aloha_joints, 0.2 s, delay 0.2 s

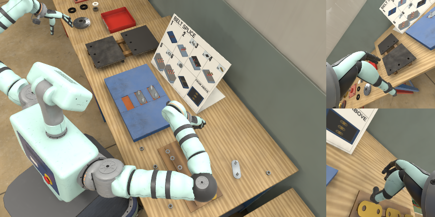R joints 88 81 -65 126 101 -116 140, 511 -279 930, 0 1 -100, 80 -60 -1, 29, tips 13 11 91, 13 68 92, 5 37 62. L joints 94 127 -62 104 142 -83 19, 420 482 1102, 0 0 -100, -99 17 0, 81, tips 13 10 103, 18 -89 104, 3 -90 105. Torso joints 156. Base. Camera 32 -542 1887, 41 38 -83, 68 -73 0
[1.635, 2.218, -1.079, 1.812, 2.484, -1.443, 0.334, 1.00, 0.013, 0.010, 0.103, 0.018, -0.089, 0.104, 0.003, -0.090, 0.105, 1.537, 1.417, -1.136, 2.191, 1.766, -2.033, 2.440, 0.36, 0.013, 0.011, 0.091, 0.013, 0.068, 0.092, 0.005, 0.037, 0.062, 0.156, 0.000, 0.000, 0.000]

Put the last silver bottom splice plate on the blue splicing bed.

[1.633, 2.216, -1.082, 1.814, 2.480, -1.439, 0.334, 1.00, 0.013, 0.010, 0.103, 0.018, -0.089, 0.104, 0.003, -0.090, 0.105, 1.377, 1.619, -1.053, 2.112, 1.651, -1.818, 2.170, 0.36, 0.013, 0.010, 0.091, 0.013, 0.068, 0.092, 0.005, 0.037, 0.062, 0.157, 0.000, 0.000, 0.000]
